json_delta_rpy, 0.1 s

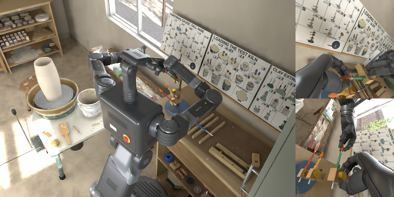R 473 108 313, 39 -23 -89, 50 86 0, 18, tips 15 31 124, 24 65 125, 7 63 125, -10 41 58, -22 41 52. L 501 218 284, -24 -91 -34, -97 26 0, 8, tips 15 -35 125, 23 -58 125, 6 -59 126, -10 -43 56, -22 -42 51. Base. Camera -604 -685 1315, 53 51 -67, 69 -72 0

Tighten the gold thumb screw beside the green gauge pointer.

{"right": {"position": {"x": 0.1, "y": -0.4, "z": 0.8}, "rotation": {"roll": -0.1, "pitch": -0.3, "yaw": -3.2}, "grip": 0.04}, "left": {"position": {"x": -0.1, "y": 0.4, "z": 0.0}, "grip": 0.00}}
